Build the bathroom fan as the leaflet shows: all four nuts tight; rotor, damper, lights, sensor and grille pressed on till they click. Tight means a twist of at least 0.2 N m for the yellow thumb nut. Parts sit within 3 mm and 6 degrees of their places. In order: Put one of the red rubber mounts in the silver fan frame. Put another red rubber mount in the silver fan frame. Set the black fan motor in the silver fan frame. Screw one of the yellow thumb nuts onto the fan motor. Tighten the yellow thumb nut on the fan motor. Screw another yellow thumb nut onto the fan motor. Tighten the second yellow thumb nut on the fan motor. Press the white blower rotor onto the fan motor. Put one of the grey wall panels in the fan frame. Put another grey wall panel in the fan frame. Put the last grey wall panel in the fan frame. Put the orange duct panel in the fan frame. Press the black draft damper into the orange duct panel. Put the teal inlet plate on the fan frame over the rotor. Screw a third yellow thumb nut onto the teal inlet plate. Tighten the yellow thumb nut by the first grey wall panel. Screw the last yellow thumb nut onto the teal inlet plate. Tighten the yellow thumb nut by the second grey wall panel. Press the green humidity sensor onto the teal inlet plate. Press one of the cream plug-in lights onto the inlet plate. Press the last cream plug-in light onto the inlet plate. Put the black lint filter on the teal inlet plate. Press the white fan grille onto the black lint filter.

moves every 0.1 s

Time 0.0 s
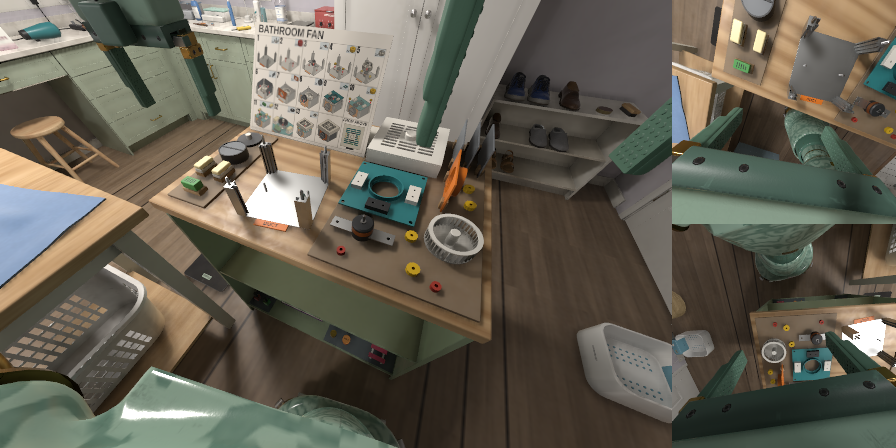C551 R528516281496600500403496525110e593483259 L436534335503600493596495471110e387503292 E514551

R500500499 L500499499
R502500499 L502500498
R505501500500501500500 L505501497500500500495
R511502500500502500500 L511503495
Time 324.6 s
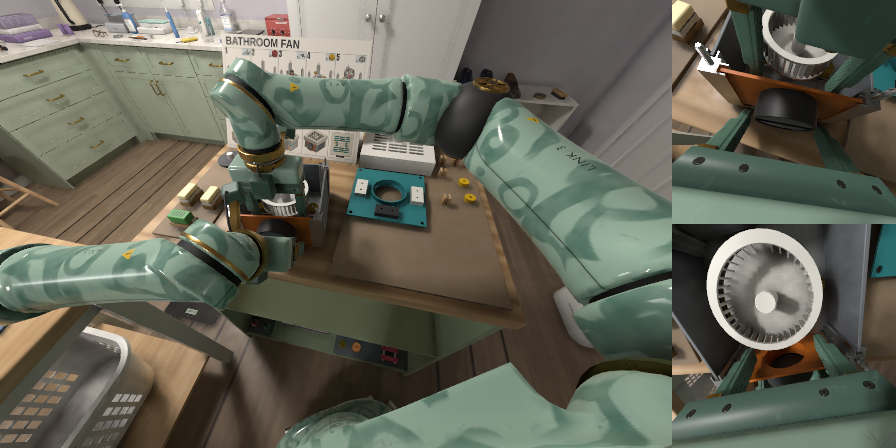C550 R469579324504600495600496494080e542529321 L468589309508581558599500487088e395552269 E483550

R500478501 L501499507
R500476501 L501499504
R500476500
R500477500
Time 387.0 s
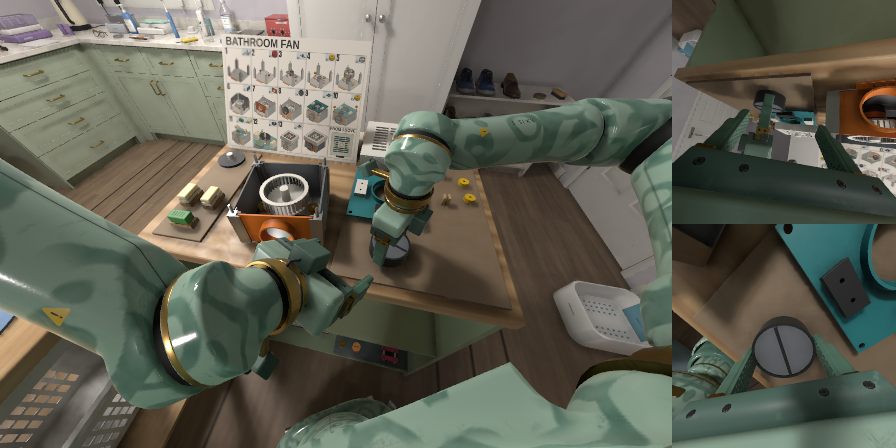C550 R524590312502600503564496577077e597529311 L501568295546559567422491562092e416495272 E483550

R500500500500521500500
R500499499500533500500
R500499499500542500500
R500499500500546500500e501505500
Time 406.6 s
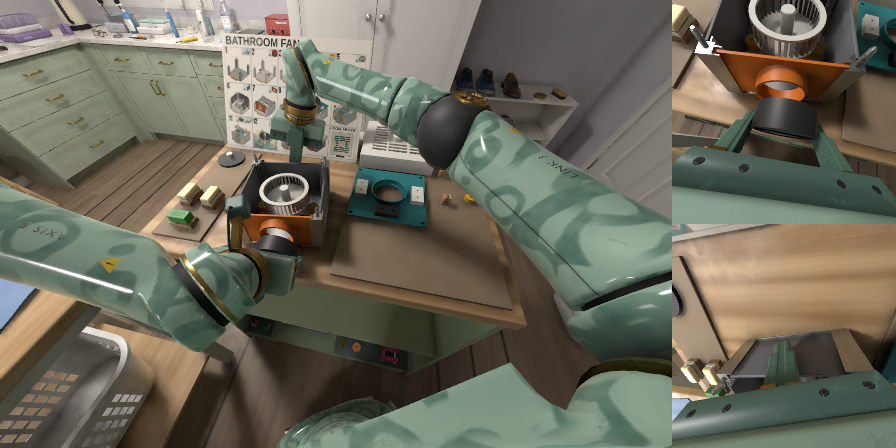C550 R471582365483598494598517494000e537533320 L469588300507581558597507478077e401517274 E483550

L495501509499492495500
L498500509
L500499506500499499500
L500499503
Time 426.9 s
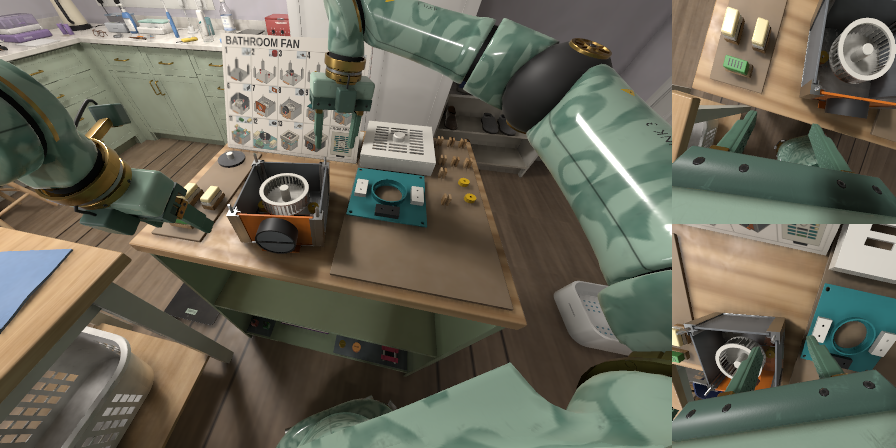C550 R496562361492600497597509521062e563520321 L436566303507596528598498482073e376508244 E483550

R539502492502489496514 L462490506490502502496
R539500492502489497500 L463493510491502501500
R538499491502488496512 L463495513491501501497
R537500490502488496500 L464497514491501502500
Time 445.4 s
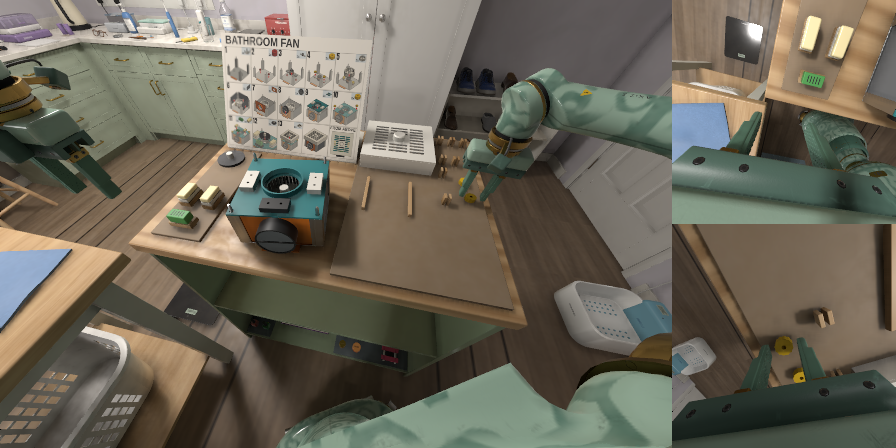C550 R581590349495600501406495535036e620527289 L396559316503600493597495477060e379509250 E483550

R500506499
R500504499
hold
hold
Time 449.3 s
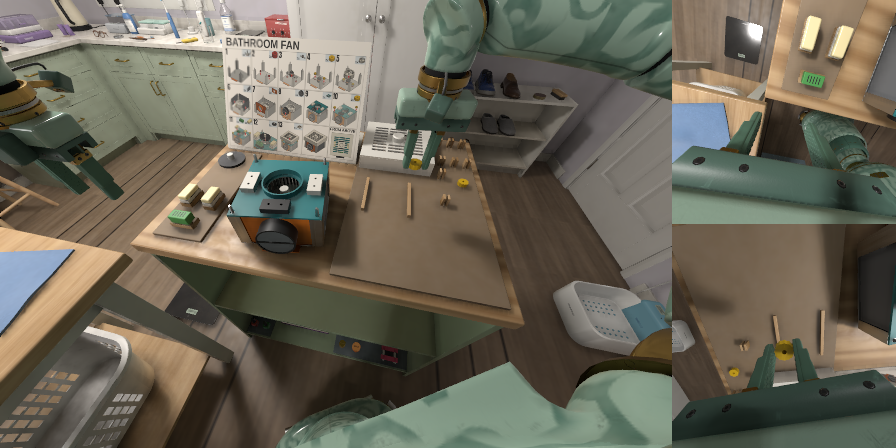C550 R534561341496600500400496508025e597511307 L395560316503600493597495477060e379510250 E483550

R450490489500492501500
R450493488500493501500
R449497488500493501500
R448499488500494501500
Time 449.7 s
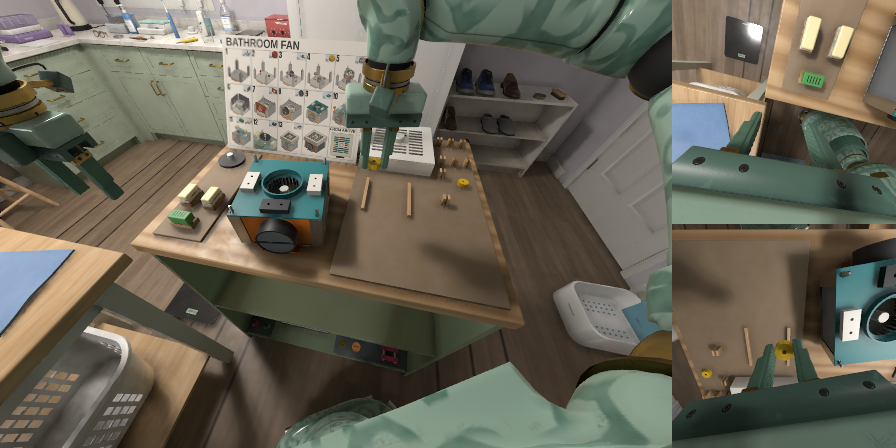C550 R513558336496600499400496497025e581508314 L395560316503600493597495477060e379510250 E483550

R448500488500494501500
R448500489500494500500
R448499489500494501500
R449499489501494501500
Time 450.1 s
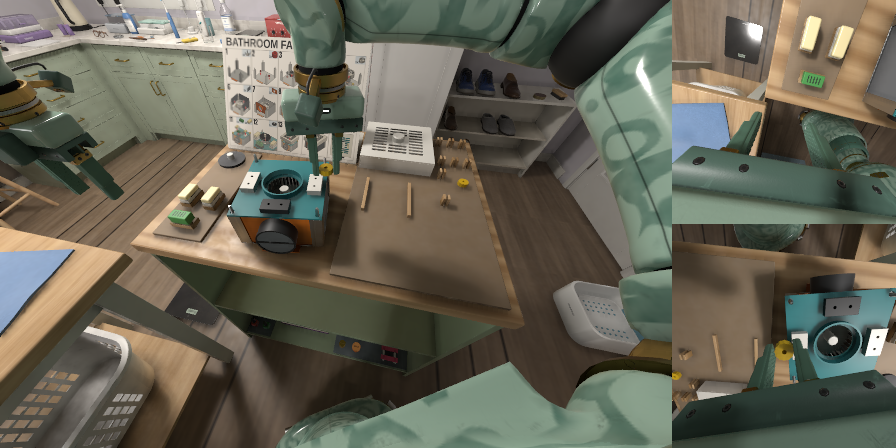C550 R491558332497600498401496489025e561506318 L395560316503600493597495477060e379510250 E483550

R449499489501493501500
R450500489500493501500
R449500488500494501500
R450499488501494501500
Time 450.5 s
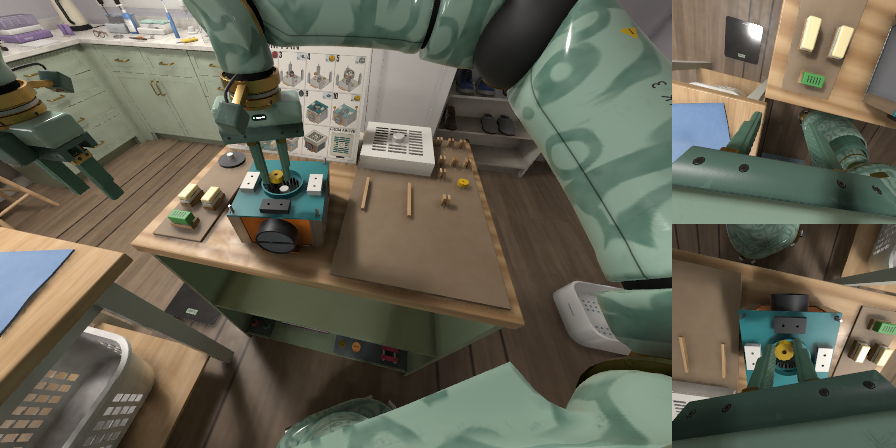C550 R469558327497600498402496479025e540506316 L395560316503600493597495477060e379510250 E483550

R455498489501495501500
R462499491501495501500
R470500493501496501500
R478502495501497500500
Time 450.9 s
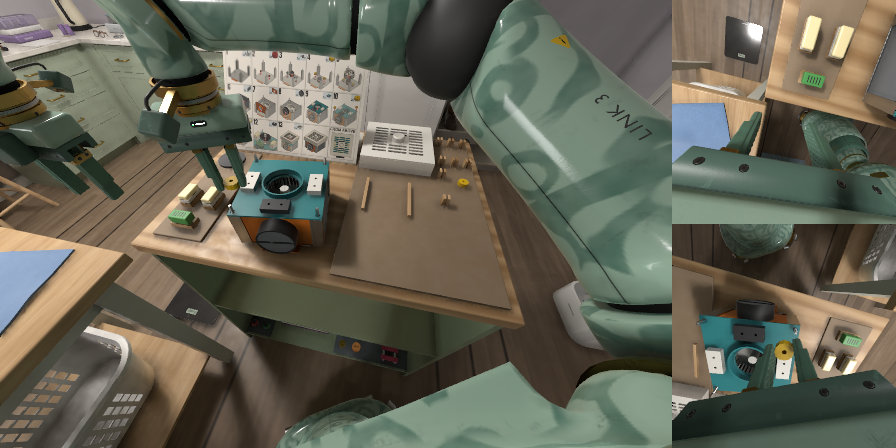C550 R453558322497600498404496472025e524507310 L395560316503600493597495477060e379510250 E483550

R488504498
R495505499
R500503500500500501500
hold
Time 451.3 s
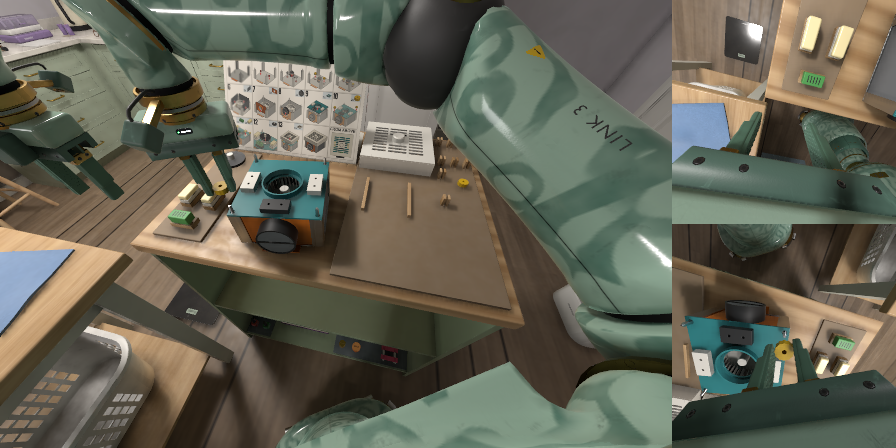C550 R449560322497600498404496471025e520508309 L395560316503600493597495477060e379510250 E483550

hold
hold
hold
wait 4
R500503499
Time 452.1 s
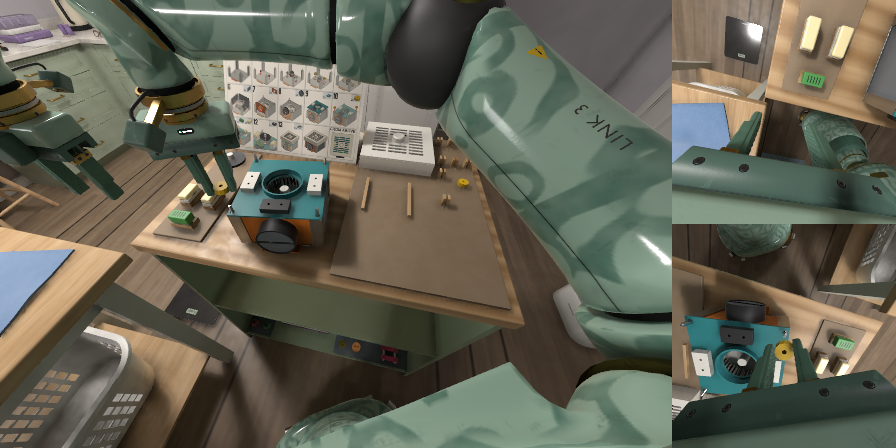C550 R449560322496600498404496471025e520508309 L395560316503600493597495477060e379510250 E483550

R500506498
R500509497
R500511498
R500511498
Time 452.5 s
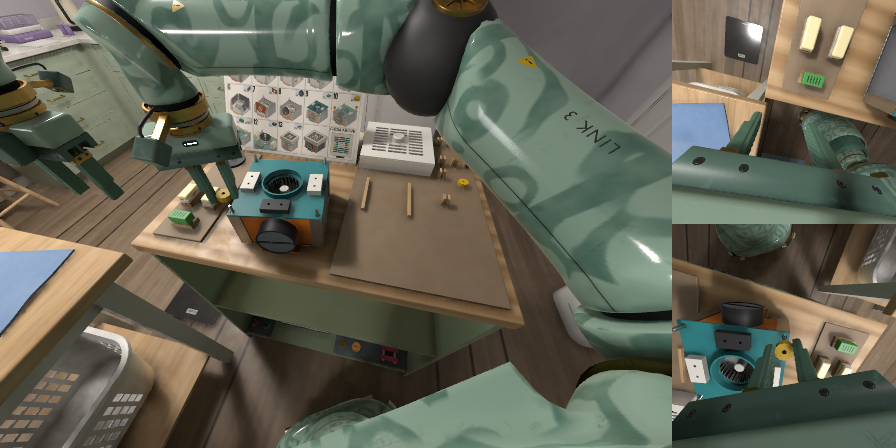C550 R449564321496600498404496471025e520510310 L395560316503600493597495477060e379510250 E483550

R500509498
R500506499
R500503500
R500501500
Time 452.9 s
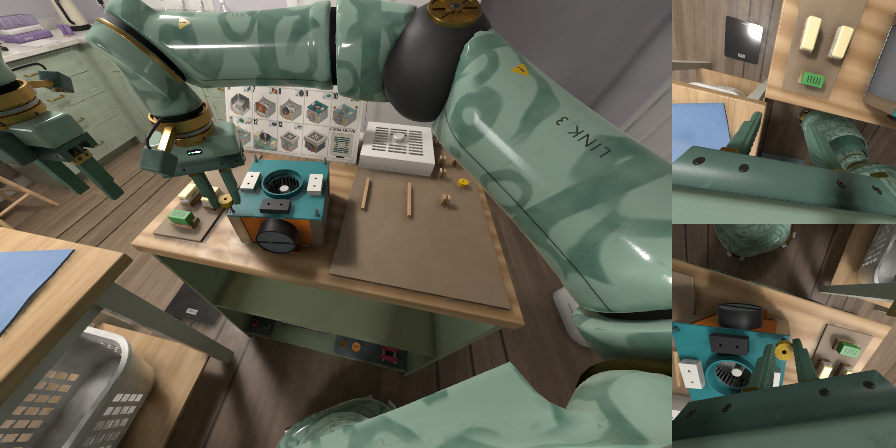C550 R449566321496600498404496471025e520512310 L395560316503600493597495477060e379510250 E483550

hold
R500500499
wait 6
R500500500500504500500
R501501500500507500500
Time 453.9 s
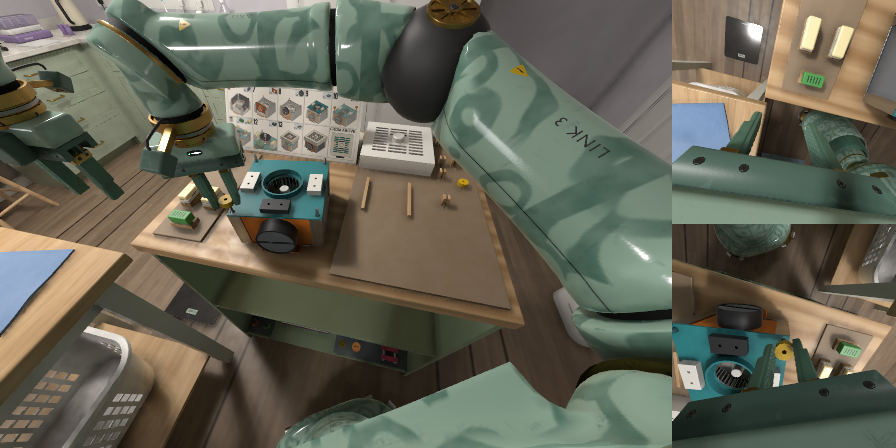C550 R449567321496600498404496471025e520512310 L395560316503600493597495477060e379510250 E483550

R501502500500509500500
R500502500500509500500
R500502500500509500500
R500502500500509500500
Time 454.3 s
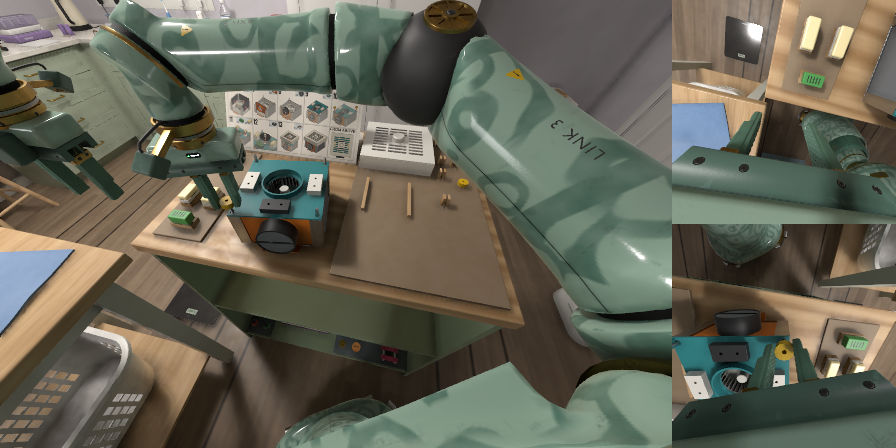C550 R449568321496600498401496484025e520513310 L395560316503600493597495477060e379510250 E483550

R500501500500509500500
R500501499500509500500
R500501499500509500500
R500502500500509500500
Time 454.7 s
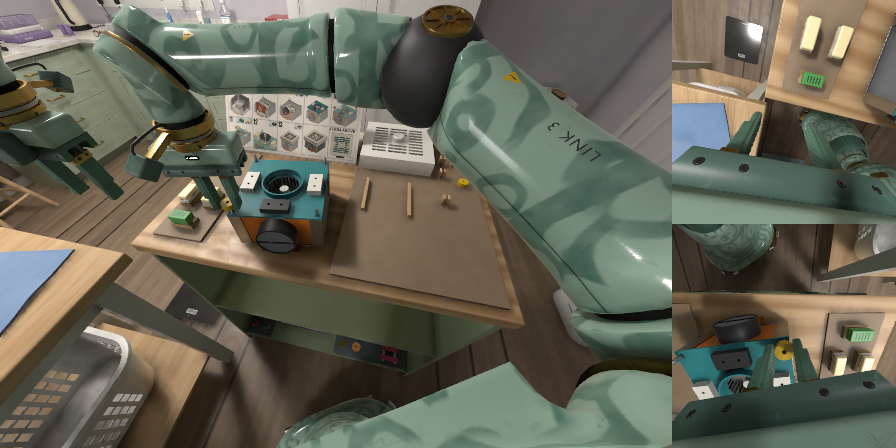C550 R449569321496600499400496497025e520513310 L395560316503600493597495477060e379510250 E483550

R500501500500508500500
R500501499501508500500
R500502499501509500500
R501502500500509500500
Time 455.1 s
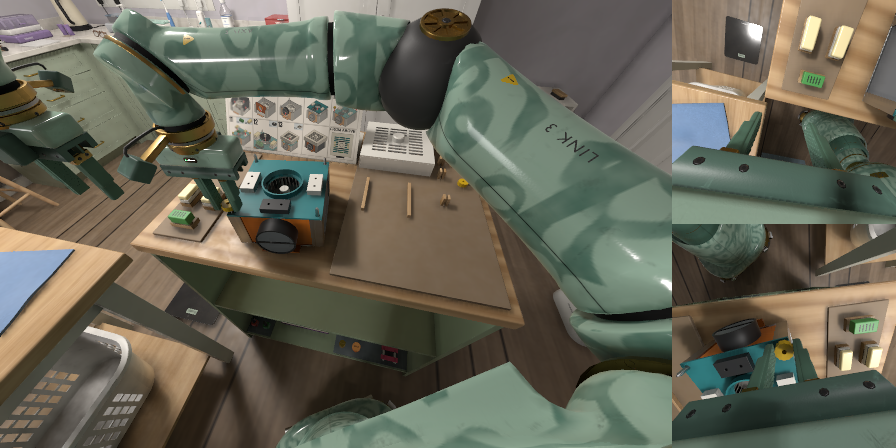C550 R449570321496600500401496512025e520514311 L395560316503600493597495477060e379510250 E483550

R501502500500509500500
R501502500500508500500
R500501500500505500500
hold
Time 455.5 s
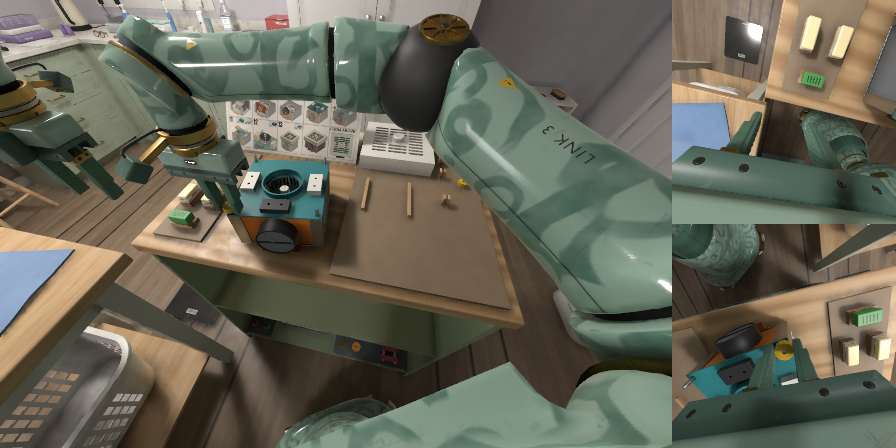C550 R449570321496600500403496522025e520515311 L395560316503600493597495477060e379510250 E483550

hold
hold
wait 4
R500500500500510500507
R500500500500521500500
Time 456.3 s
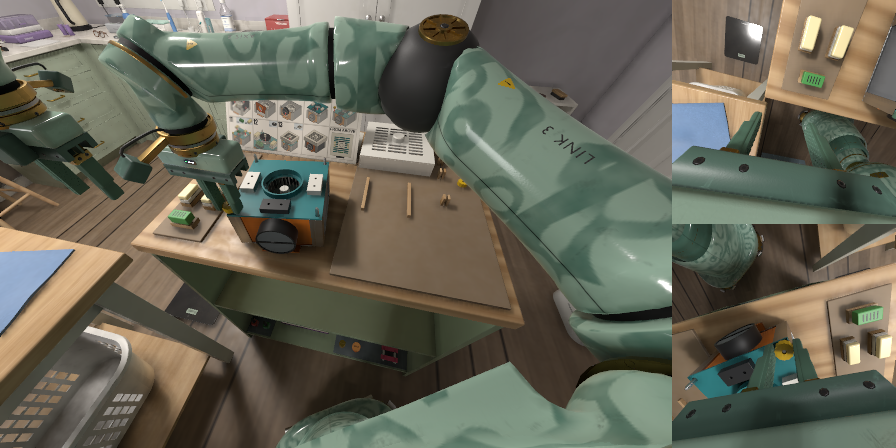C550 R449570321496600500403496524025e520515311 L395560316503600493597495477060e379510250 E483550

R500500500500534500500
R500500500500543500500
R500499500500548500500
R501499500500549500500e500507503
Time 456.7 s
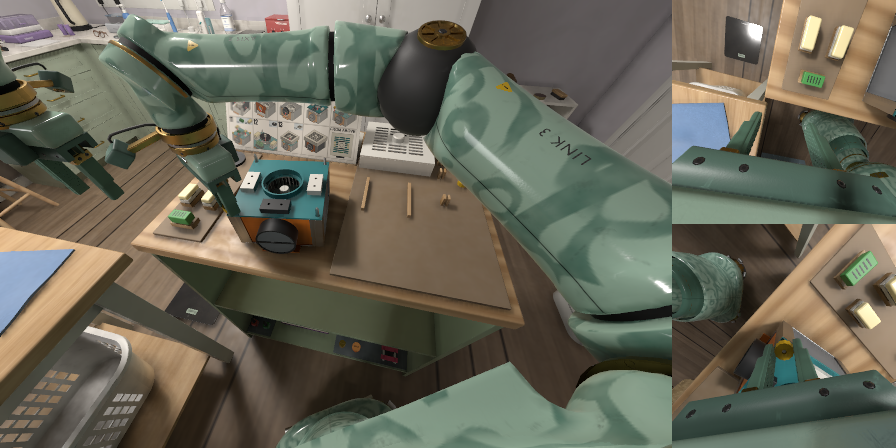C550 R448570321497600502435496576025e520516311 L395560316503600493597495477060e379510250 E483550

R501499499500548500500
R501499499500548500500
R501499499500548500500
R501499499500549500500
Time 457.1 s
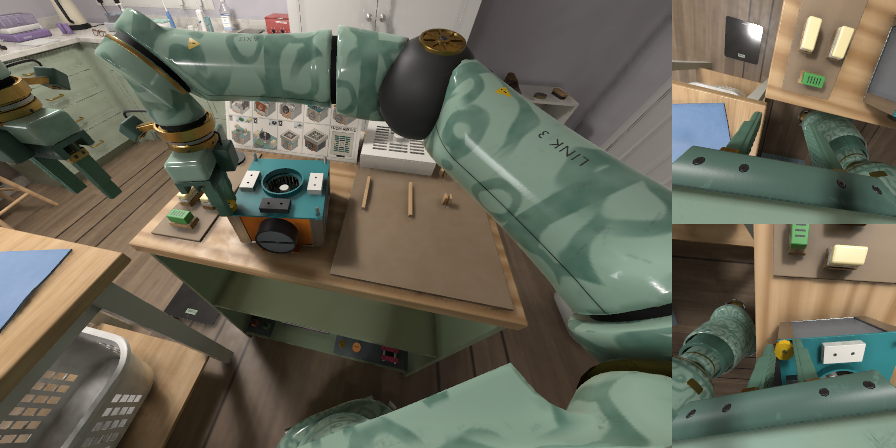C550 R448569321499600504500496600025e520517311 L396559316503600493597495477060e379509250 E483550

R501499499500549500500
R501499498500548499500
R501499498500548499500e499508500
R501499498500548500500
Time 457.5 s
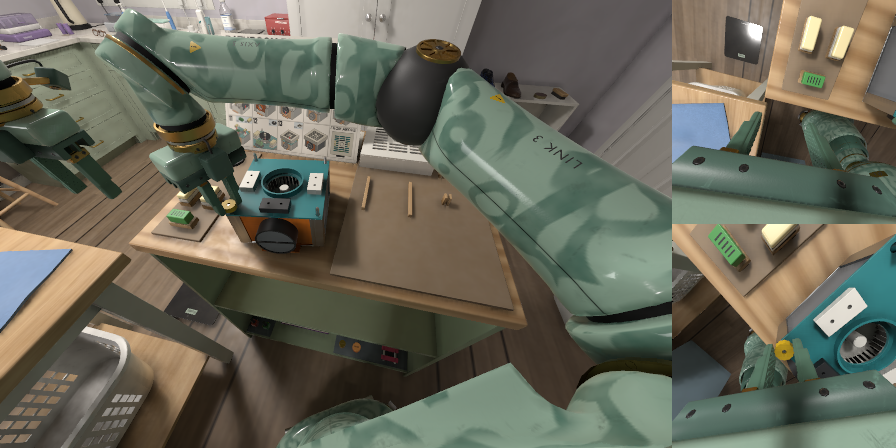C550 R448570321502600504565496576025e520520312 L396559316503600493597495477060e379509250 E483550

R501499498500549500500
R501499497500549500500
R500499497500549500500
R500499497500548500500
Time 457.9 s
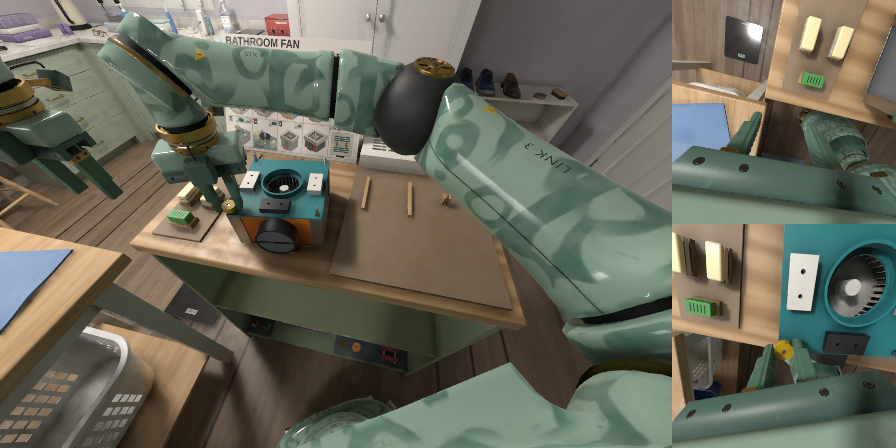C550 R448570322504600502599496514025e520523312 L395559316503600493597495477060e379509250 E483550

R500499497500548500500
R500499497500548500500
R500499497499548500500e498511500
R499499497499548500500
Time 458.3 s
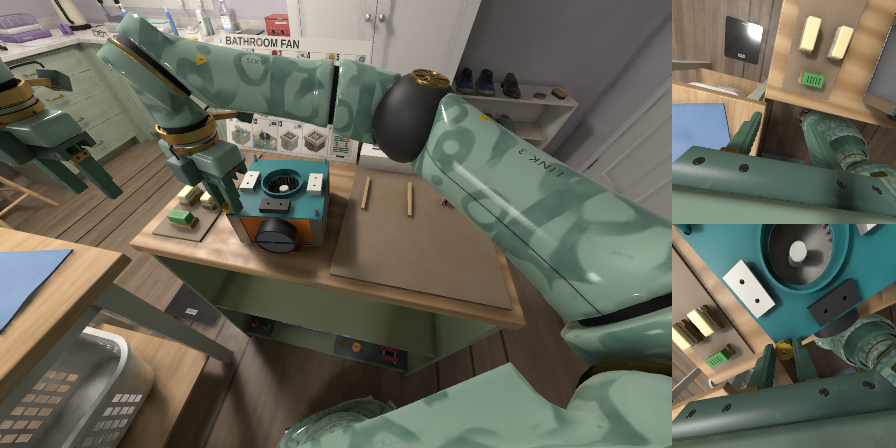C550 R449570322505600499585496447025e519526312 L395559316503600493597495477060e379509250 E483550

R499499497500549501500
R499499498500548501500
R499499498500548500500
R498499498500548500500e498503499
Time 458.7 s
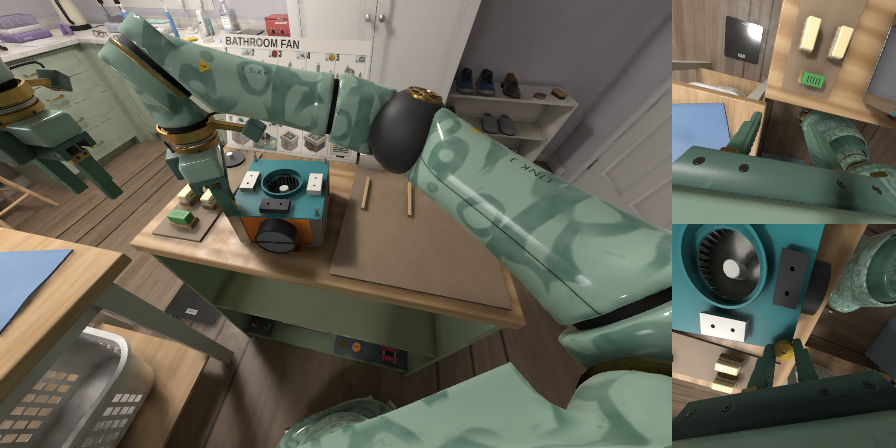C550 R449570322503600497529496404025e519529313 L395559316503600493597495477060e379509250 E483550

R498499498500548501500
R498499499500547501500
R498499499500539501500
R498499499500528501500
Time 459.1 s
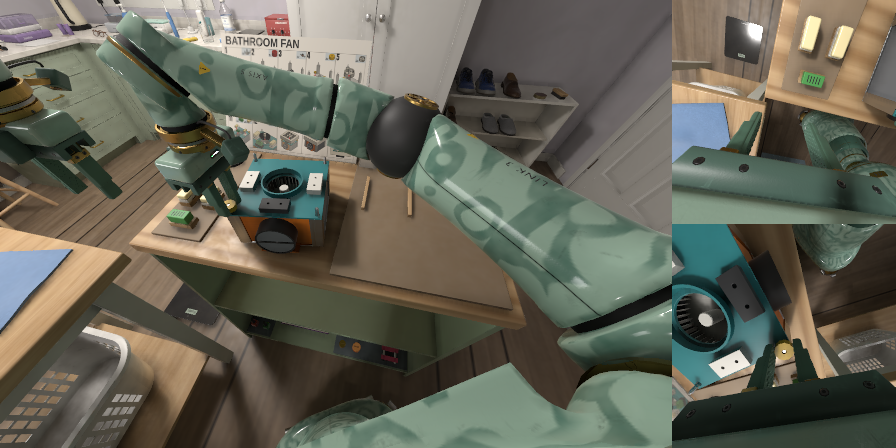C550 R449570321501600496470496405025e518531312 L395559316503600493597495477060e379509250 E483550

R498499499500515501500
hold
hold
hold
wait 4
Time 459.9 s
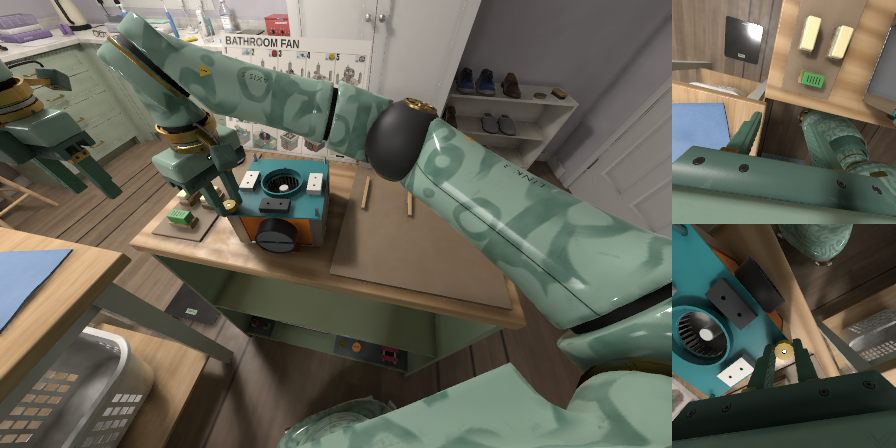C550 R449570321500600496452496412025e518532312 L395559316503600493597495477060e379509250 E483550

R498499499500499500515
R498499499501499500507
hold
R500499499500500501500
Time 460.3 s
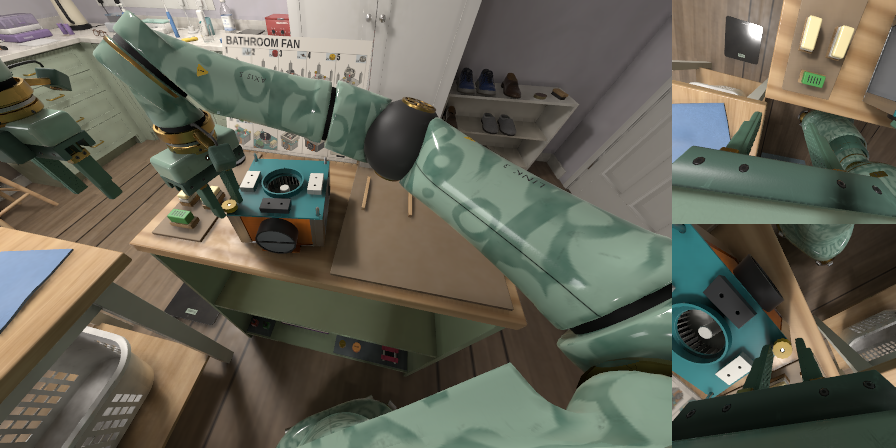C550 R449570321500600496453497412032e518532312 L396559316503600493597495477060e379509250 E483550

R501499499500499501500
R501500500500491500500
R500500500500480500500
R500500500500467500500
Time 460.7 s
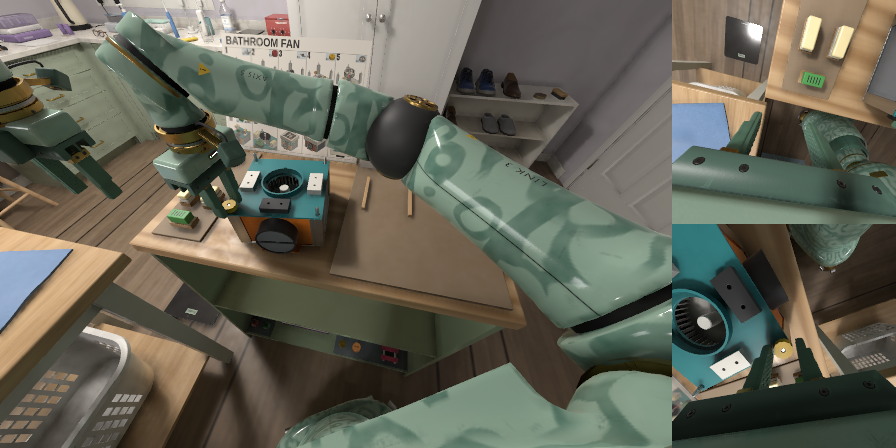C550 R449570321500600496471496404032e518531312 L396559316503600493597495477060e379509250 E483550

R500500499500457500500
R501499500500452500500
R501498500500451500500
R500499500500451500500
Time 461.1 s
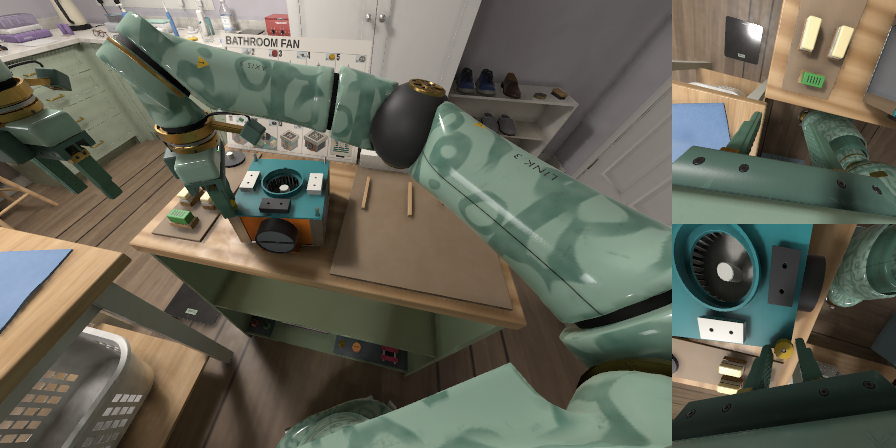C550 R449570322503600497539496408032e519527313 L395559316503600493597495477060e379509250 E483550

R500499499500451500500
R500499499500451500500e500495499
R501499499500451500500
R500500499500451500500
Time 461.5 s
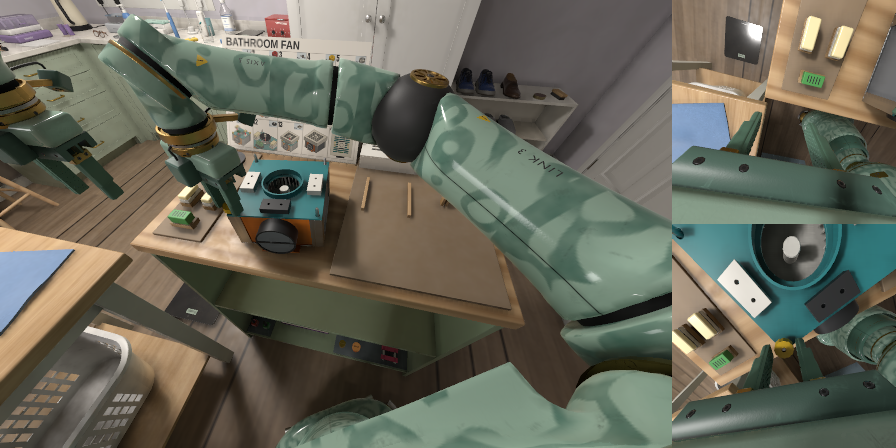C550 R448571322504600499590496457032e520525313 L395560316503600493597495477060e379510250 E483550

R500500499500451500500
R500499500500451500500
R501499500500451500500
R501499499500452500500
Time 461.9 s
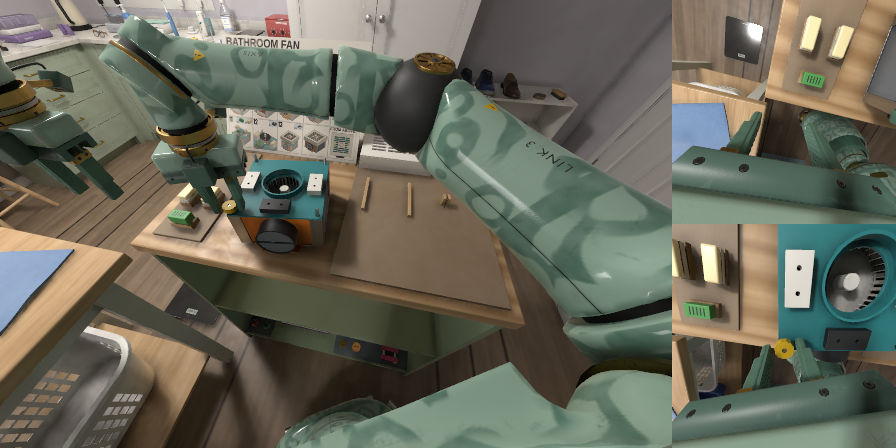C550 R448571322504600502596496527032e520522312 L395560316503600493597495477060e379510250 E483550

R500499499500452500500
R500499499500451500500
R500499499500451500500e500497500
R500499500500451500500
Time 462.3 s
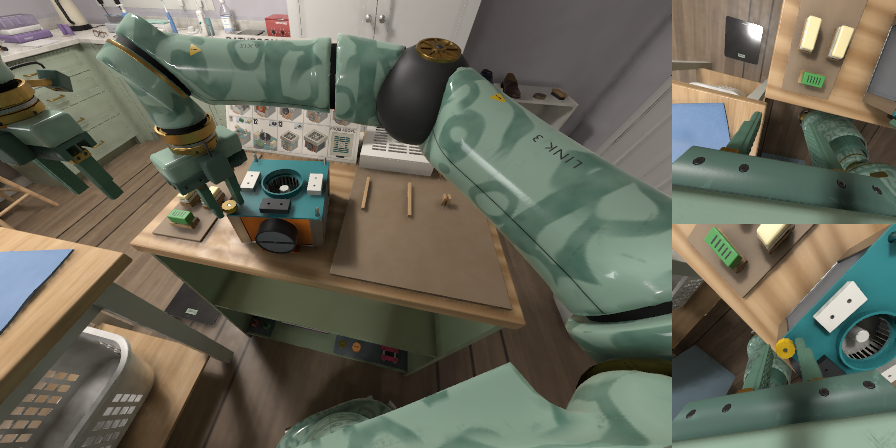C550 R448570321502600504555496583032e520519312 L395559316503600493597495477060e379509250 E483550

R501500500500451500500
R501499499500451500500
R500498499500451500500
R500499500500451500500
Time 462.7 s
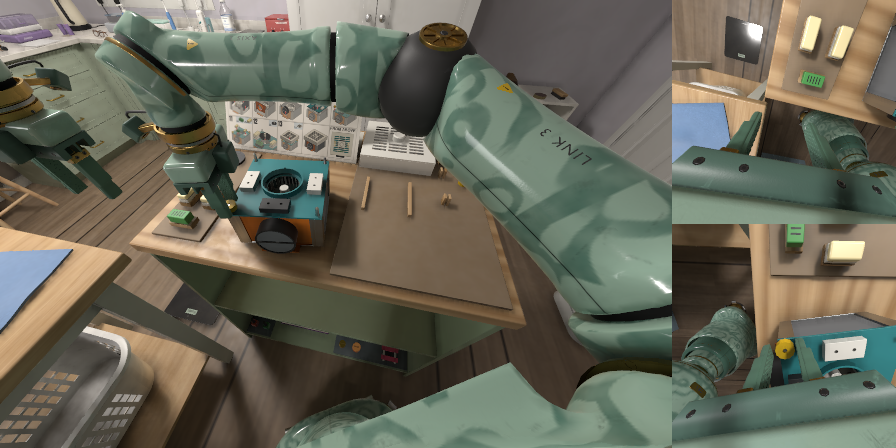C550 R448570321499600505495495600032e520516311 L395559316503600493597495477060e379509250 E483550

R500500499499451500500
R501500499499451500500
R501499500500451500500
R500499500500451500500
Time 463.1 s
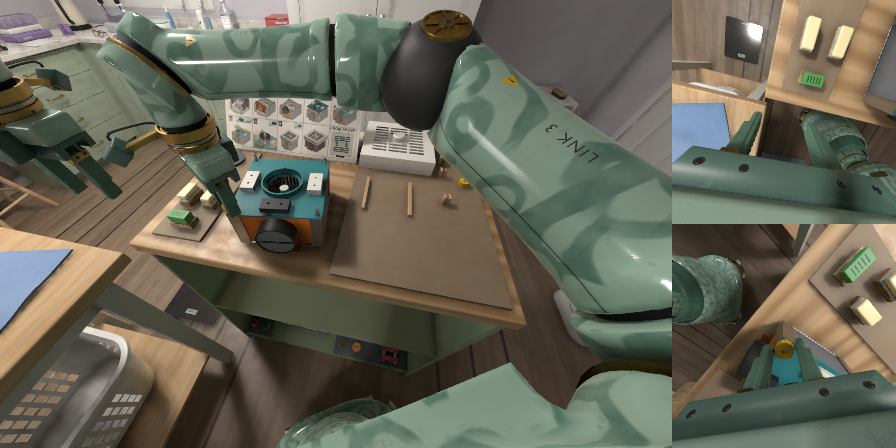C550 R449570321496600502424496565032e520514311 L395559316503600493597495477060e379509250 E483550

R500499500500451500500
R500499500500451500500
R500499499500451500500e500500500
R500500499500451500500 Le501497500
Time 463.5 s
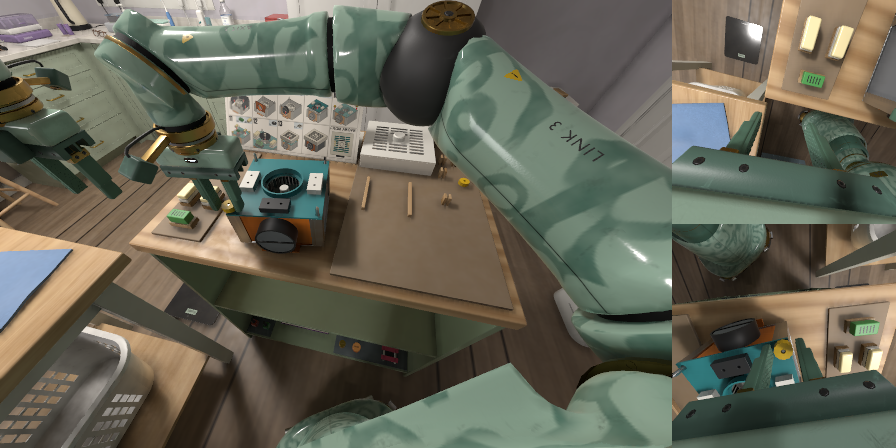C550 R449569321496600499400496499032e520513310 L396559316503600493597495477060e379509250 E483550

R501500500500452500500
R501499500500460500500
R500500499500471500500
R500500499500484500500
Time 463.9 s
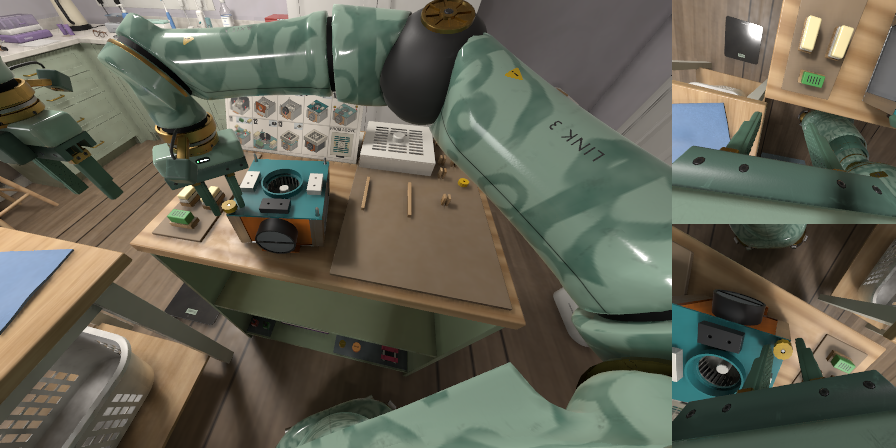C550 R449570321497600497414496449032e520512310 L395560316503600493597495477060e379509250 E483550

hold
R501499500500499500500
R500499500
hold
